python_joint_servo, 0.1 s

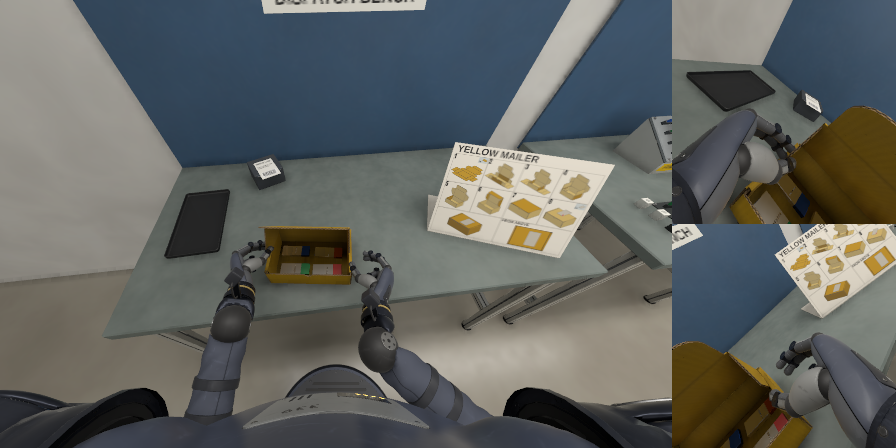R joints -11 20 -50 126 -60 -67 142, 414 -63 127, 78 50 -38, 55 -84 1, 29, tips 15 25 124, 24 70 125, 6 69 125, -10 40 66, -21 39 59. L joints -27 1 -5 129 -22 -31 98, 456 192 123, 78 -50 -37, -54 -84 0, 3, tips 16 -37 125, 24 -56 125, 7 -54 126, -10 -43 56, -22 -41 50. Torso joints 792. Base. Head 0 52. Camera 124 1 647, 62 0 -78, 0 -100 0
right.servo_j([-0.199, 0.351, -0.877, 2.207, -1.053, -1.166, 2.484])
right.gripper.move(0.029)
right.move_thumb(0.015, 0.025, 0.124)
right.move_index(0.024, 0.070, 0.125)
right.move_middle(0.006, 0.069, 0.125)
right.move_ring(-0.010, 0.040, 0.066)
right.move_little(-0.021, 0.039, 0.059)
left.servo_j([-0.474, 0.010, -0.084, 2.244, -0.390, -0.534, 1.704])
left.gripper.move(0.003)
left.move_thumb(0.016, -0.037, 0.125)
left.move_index(0.024, -0.056, 0.125)
left.move_middle(0.007, -0.054, 0.126)
left.move_ring(-0.010, -0.043, 0.056)
left.move_little(-0.022, -0.041, 0.050)
torso.move(0.792)
base.move(0.000, 0.000, 0.000)
head.move(-0.001, 0.899)

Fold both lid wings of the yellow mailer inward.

right.servo_j([-0.160, 0.470, -0.826, 2.327, -0.843, -1.197, 2.324])
right.gripper.move(0.035)
right.move_thumb(0.015, 0.021, 0.124)
right.move_index(0.024, 0.072, 0.125)
right.move_middle(0.006, 0.072, 0.125)
right.move_little(-0.021, 0.039, 0.060)
left.servo_j([-0.474, 0.020, -0.083, 2.241, -0.379, -0.533, 1.705])
left.gripper.move(0.000)
left.move_thumb(0.016, -0.047, 0.122)
left.move_index(0.023, -0.050, 0.123)
left.move_middle(0.006, -0.046, 0.122)
left.move_little(-0.022, -0.041, 0.051)
